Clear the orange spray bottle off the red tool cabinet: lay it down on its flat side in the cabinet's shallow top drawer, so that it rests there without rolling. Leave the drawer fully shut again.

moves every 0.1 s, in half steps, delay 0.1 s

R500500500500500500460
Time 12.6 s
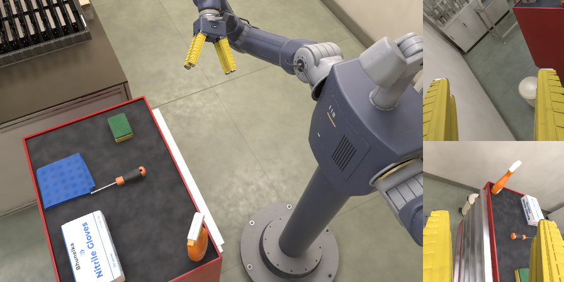C558 R500709446503544410413457476110e530756532 L602720238408539490509544590110e603630255

R498506501498502497460
R495514503495506491460
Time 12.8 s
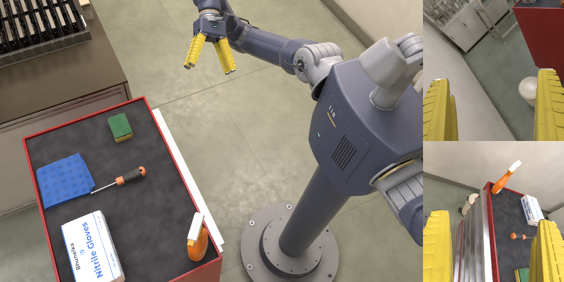C558 R500710446503544410413457476110e530756532 L602720238408539490509544590110e603630255

R490528506490510483500
R484544511485516474500
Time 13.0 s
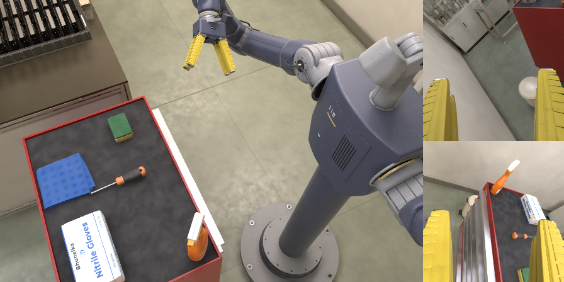C558 R499711446502542409410461480107e532758531 L602720238408539490509544590110e603630255

R477560515479522466462
R473570517475526459500
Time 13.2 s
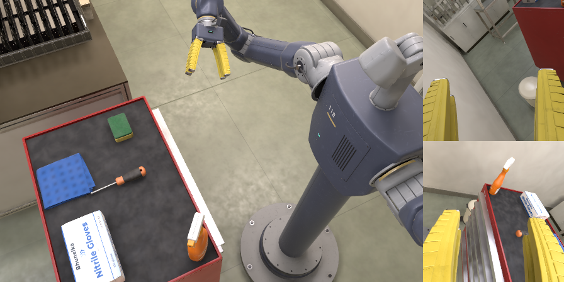C558 R497717448500535406405470488084e536765529 L602720238408539490509544590110e603630255

R471574518475528455500
R471574518475528455500e576584444
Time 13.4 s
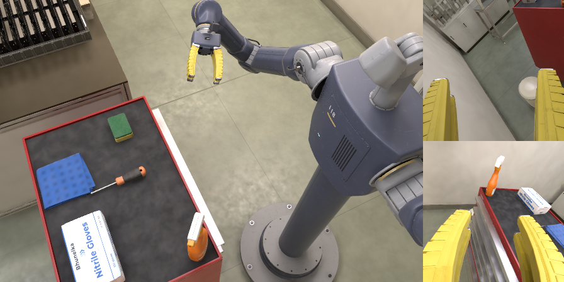C558 R494725450496526403401485500065e544776524 L602720238408539490509544590110e603630255

R471576518475528455500e575576438
R471576518475528455500e573566439
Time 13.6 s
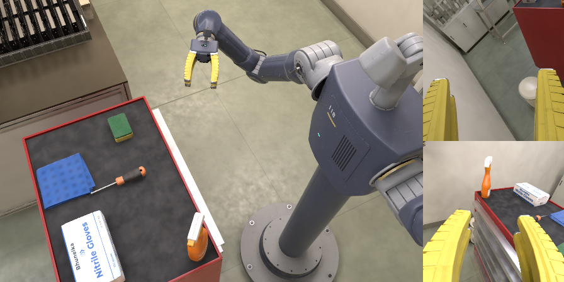C558 R491733452489517402401502511065e552785518 L602720238408539490509544590110e603630255

R471576518475530455500e571558438
R470574517475530455500e567552435
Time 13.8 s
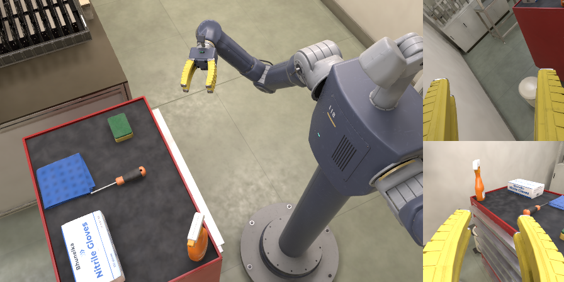C558 R488741454482510402404521520065e560792511 L602720238408539490509544590110e603630255

R473572513476528456500e561546432
R476570511474528457500
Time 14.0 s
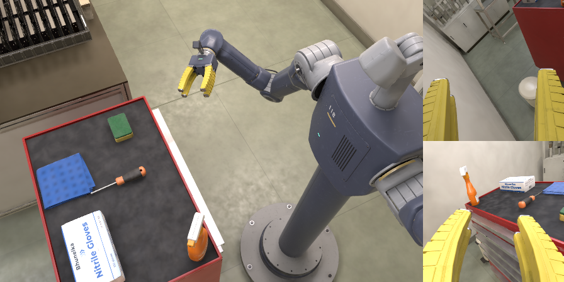C558 R485749456472504404412539527065e567798504 L602720238408539490509544590110e603630255

R480570509473530456500
R482568505475530455500
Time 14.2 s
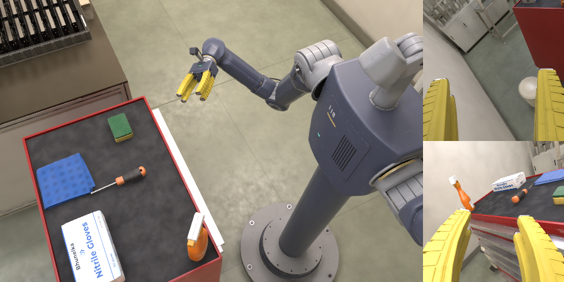C558 R482756457463499407422555531065e573803496 L602720238408539490509544590110e603630255

R481566504475530455500
R483566503473530456500e540526416
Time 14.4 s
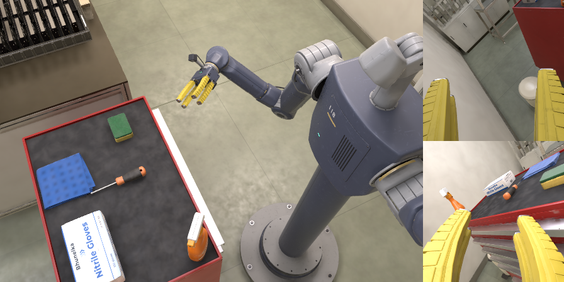C558 R480764457452497412436570532065e579807488 L602720238408539490509544590110e603630255

R483566503473530456500e536524413
R483566503476530456500e533518420
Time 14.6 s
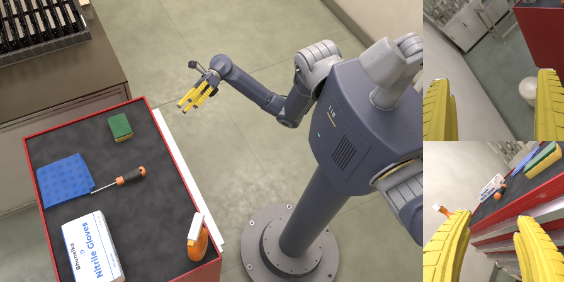C558 R478771458443497418453583530065e583809479 L602720238408539490509544590110e603630255

R484566504476530456500e529514424
R484566504473530456500e523510426
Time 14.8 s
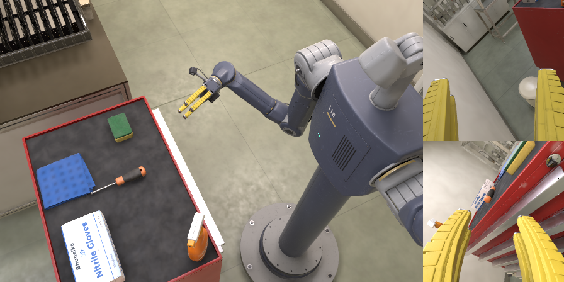C558 R477778458434499425470592526065e587811470 L602720238408539490509544590110e603630255

R483562503475528459500e517508431
R486556503480524463500e510504440
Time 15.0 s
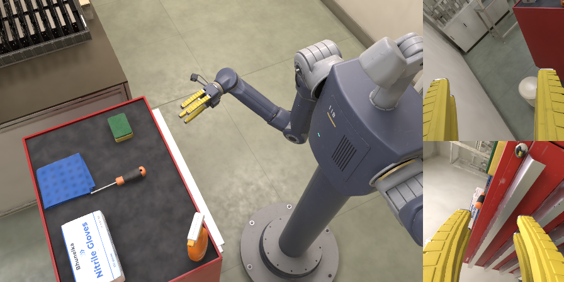C558 R475785458426503432488598518065e589813462 L602720238408539490509544590110e603630255

R490542503483518470500
R494530501488514479500
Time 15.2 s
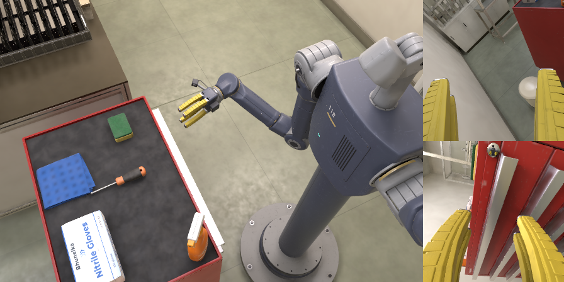C558 R473791459422508438501599511065e590813455 L602720238408539490509544590110e603630255

R496516500494508490500
hold
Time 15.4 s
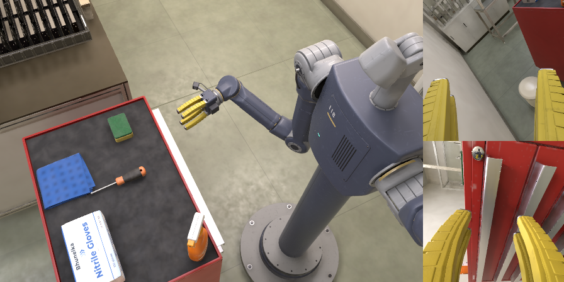C558 R473793459420510441508599506065e591813452 L602720238408539490509544590110e603630255

hold
R500500500502500499500
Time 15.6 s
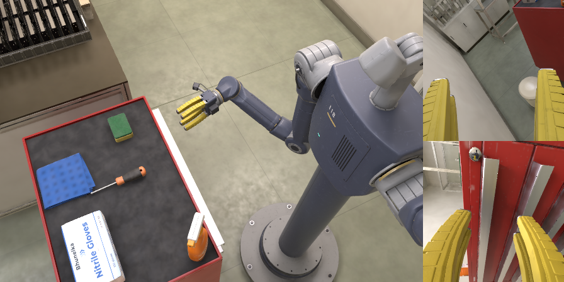C558 R473794459420510442509599506065e591813451 L602720238408539490509544590110e603630255

hold
hold
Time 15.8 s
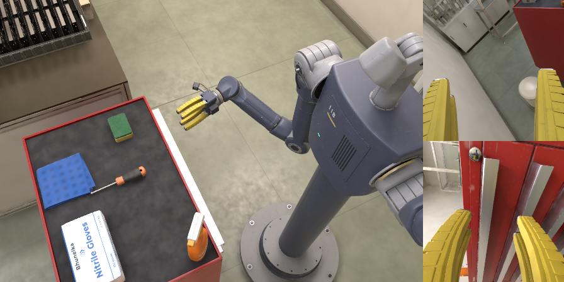C558 R473794459420511442509599507065e591813451 L602720238408539490509544590110e603630255

R495500498
R484498493
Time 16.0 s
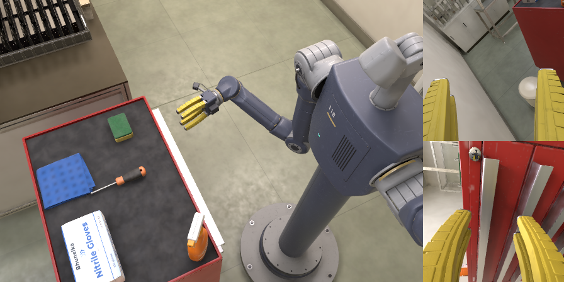C558 R473794459420511442509599507065e591813451 L602720238408539490509544590110e603630255

R469496485
R456496479
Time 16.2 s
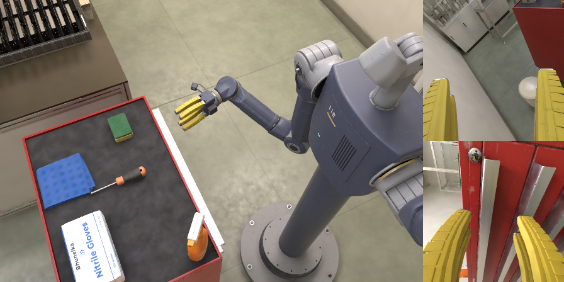C558 R470793458420511442509599507065e589813451 L602720238408539490509544590110e603630255

R448496476
R444496474
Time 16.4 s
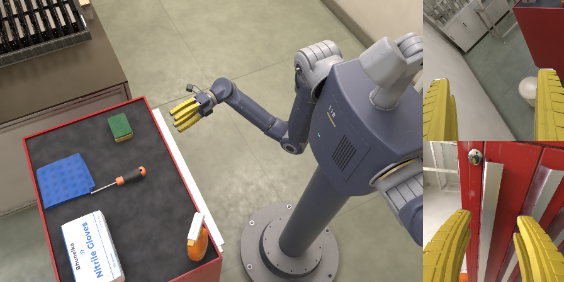C558 R465793455420511441509599506065e585814451 L602720238408539490509544590110e603630255

R449496478500500500500e452500488
R461498483e461500487
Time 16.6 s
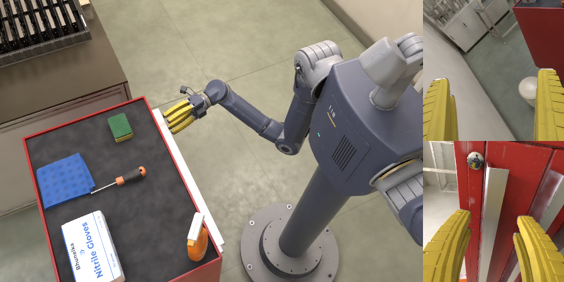C558 R459792453420511441509599506065e580814450 L602720238408539490509544590110e603630255

R475498489
R486500492
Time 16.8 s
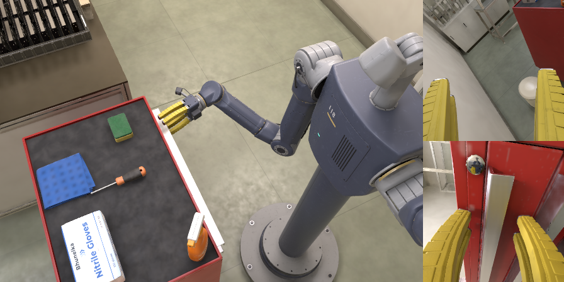C558 R455792451420511441509599506065e576814448 L602720238408539490509544590110e603630255

R493500495
hold
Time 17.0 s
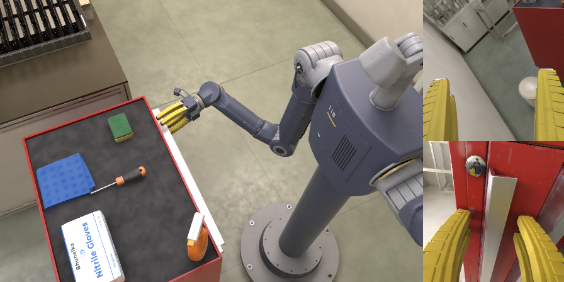C558 R454792450420511441509599506065e574814448 L602720238408539490509544590110e603630255

hold
R500500500500500500460
R500500500500500500460
R500500500500500500460
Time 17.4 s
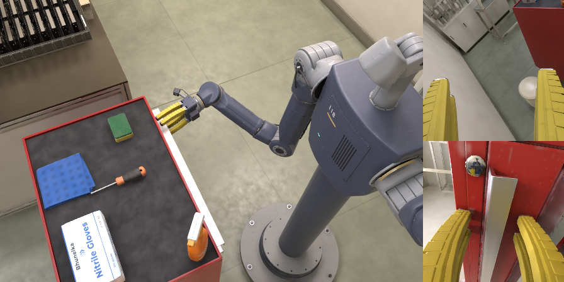C558 R454792450420511441509599506065e574814448 L602720238408539490509544590110e603630255

hold
R500500500500500500460
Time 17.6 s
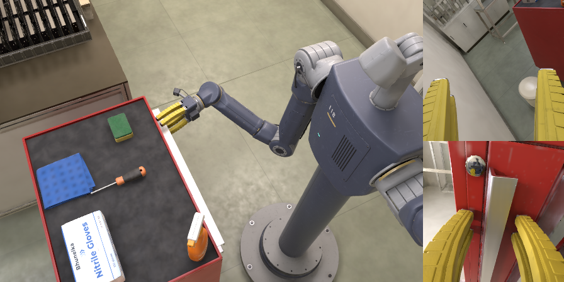C558 R454792450420511441509599506053e574814448 L602720238408539490509544590110e603630255

R500500500500500500460
R500500500500500500467
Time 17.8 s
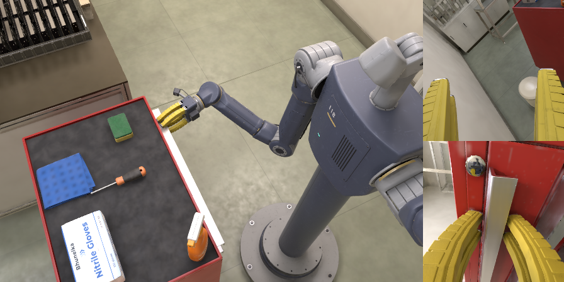C558 R454792450420511441509599506027e574814448 L602720238408539490509544590110e603630255

hold
hold
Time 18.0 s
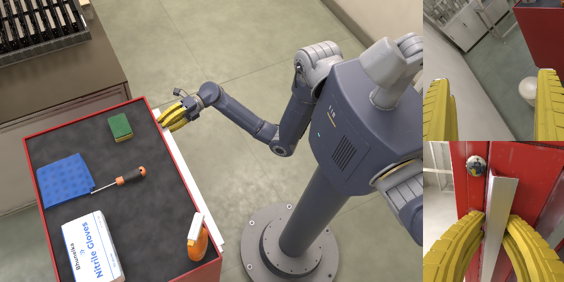C558 R454792450420511441509599506022e574814448 L602720238408539490509544590110e603630255

hold
hold
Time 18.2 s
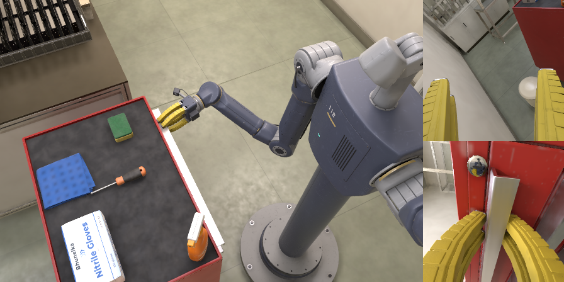C558 R454792450420510441508599506021e574814448 L602720238408539490509544590110e603630255

hold
R506504503
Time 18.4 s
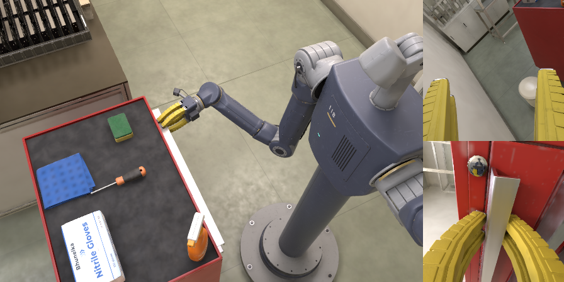C558 R454792450419509442507600506020e574814447 L602720238408539490509544590110e603630255

R514504508
R531504515
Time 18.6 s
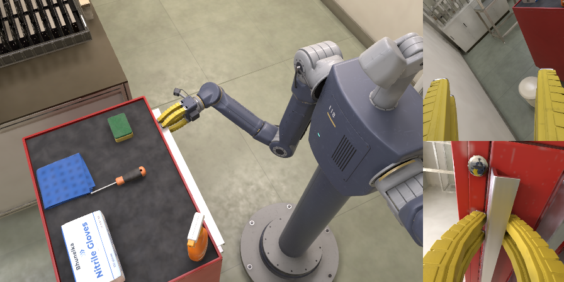C558 R454792451419509442507600506020e575814447 L602720238408539490509544590110e603630255

R548504524
R571504534
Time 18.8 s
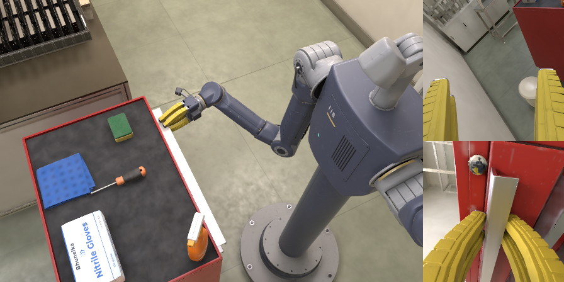C558 R457792452419509442507600506020e576814447 L602720237408539490509544590110e603630255

R587504541e571498525
R592504545e575494524
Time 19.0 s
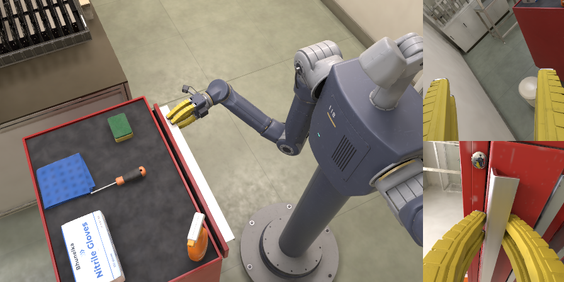C558 R465792455419509442507600506020e582814449 L602720238408539490509544590110e603630255

R592504545e579492527
R594504546e582488528
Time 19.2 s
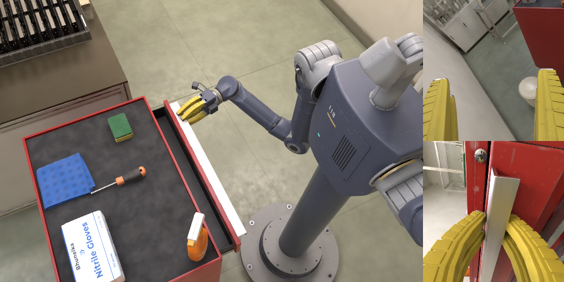C558 R474792460419509442507600506020e590813451 L602720237408539490509544590110e603630255

R595504548e581484526
R595504548e582480523
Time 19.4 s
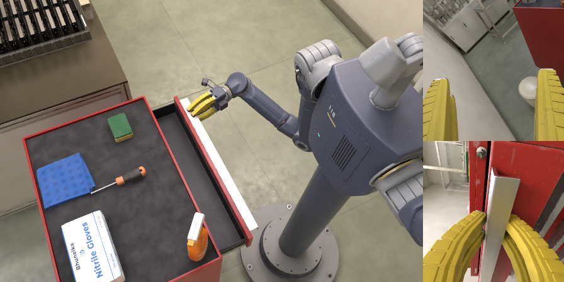C558 R484792464419509441507600506020e598812453 L602720238408539490509544590110e603630255

R592504545e579478522
R582504541e571478520
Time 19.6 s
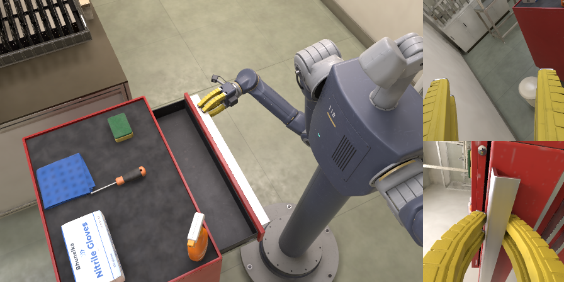C558 R494792469419509441506600506020e607810454 L602720238408539490509544590110e603630255

R570504534e558480518
R551504526e543484515
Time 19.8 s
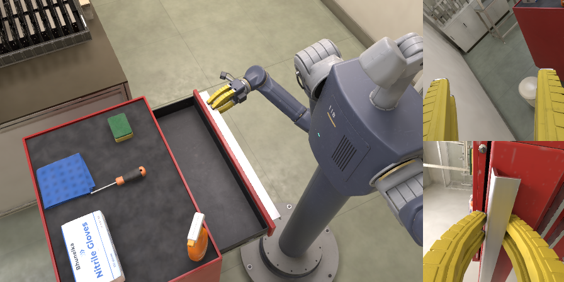C558 R502792473420509441506600506020e614808456 L602720238408539490509544590110e603630255

R535504517e529488511
R517504509
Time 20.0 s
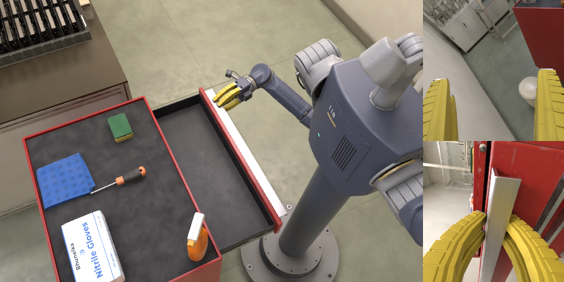C558 R507792475420509441506600506020e619806457 L602720238408539490509544590110e603630255

hold
hold
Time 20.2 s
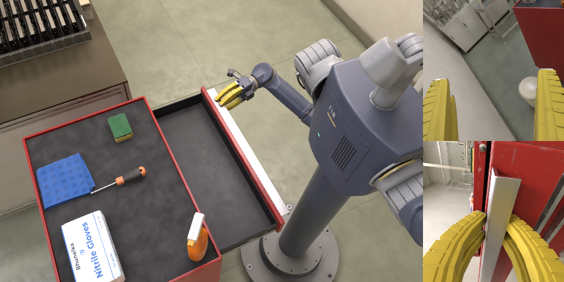C558 R508792476420509441507600506020e620806457 L602720238408539490509544590110e603630255

R502504503502500495540
hold
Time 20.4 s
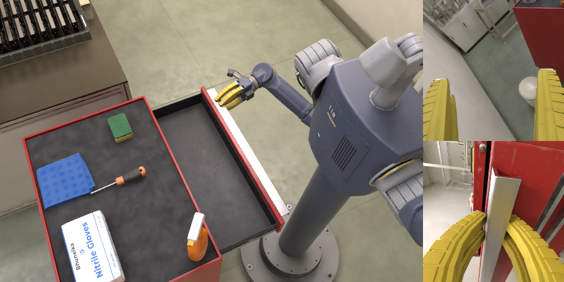C558 R508792476420509441507600506020e620806457 L602720238408539490509544590110e603630255

hold
hold
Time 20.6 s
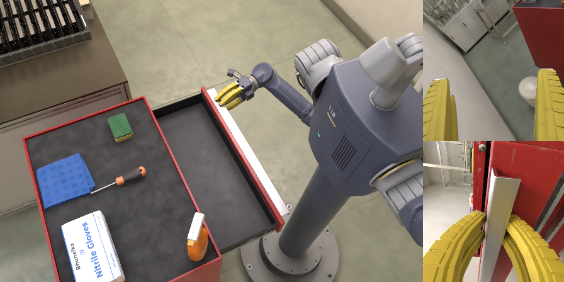C558 R508792476419510442508599507034e621806457 L602720238408539490509544590110e603630255

hold
hold
